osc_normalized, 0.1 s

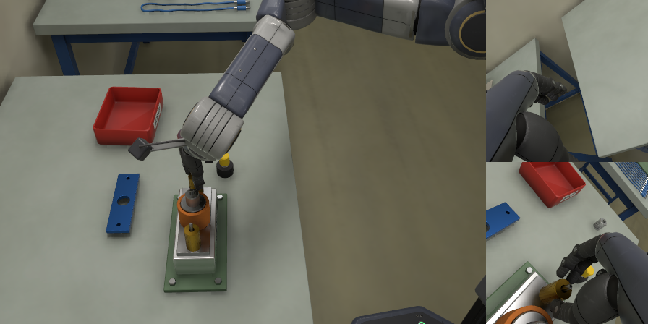R 523 -248 117, 0 0 -100, 10 -99 0, 26, tips 15 26 124, 24 67 126, 7 67 126, -10 40 66, -21 39 60. L 413 302 276, 0 0 -100, -100 0 0, 96, tips 15 12 123, 21 -106 124, 4 -106 125, -13 -107 122, -28 -104 102. Base. Camera 540 358 760, -12 -69 -71, -98 18 -1

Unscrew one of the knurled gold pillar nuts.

[-0.002, 0.005, 0.001, -0.004, -0.005, -0.242, 0.69, 0.000, -0.014, 0.000, 0.000, 0.000, 0.000, 0.000, 0.000, 0.000, 0.000, 0.000, 0.000, 0.000, 0.000, 0.000, 0.000, 0.000, 0.000, 0.000, 0.000, 0.000, -1.00, 0.000, 0.000, 0.000, 0.000, 0.000, 0.000, 0.000, 0.000, 0.000, 0.000, 0.000, 0.000, 0.000, 0.000, 0.000, 0.000, 0.000, 0.000]
